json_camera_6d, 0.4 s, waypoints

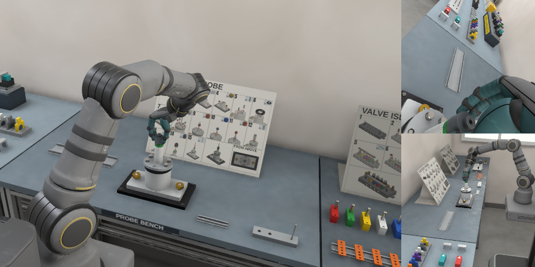R -122 13 1094, -9 87 48, -79 -36 50, 19, tips 13 22 104, 20 54 105, 5 55 105. Base. Camera 1592, 9 -87 -48
{"arm": {"position": [-0.122, 0.013, 1.094], "rotation": [-0.608, 0.337, -0.719, -0.789, -0.357, 0.500], "gripper": 0.019, "thumb": [0.013, 0.022, 0.104], "index": [0.020, 0.054, 0.105], "middle": [0.005, 0.055, 0.105]}, "base": [0.000, 0.000, 0.000]}

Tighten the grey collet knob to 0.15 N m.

{"arm": {"position": [-0.120, 0.014, 1.094], "rotation": [-0.994, -0.106, 0.009, 0.059, -0.477, 0.877], "gripper": 0.005, "thumb": [0.014, 0.037, 0.100], "index": [0.019, 0.047, 0.103], "middle": [0.005, 0.049, 0.102]}, "base": [0.000, 0.000, 0.000]}
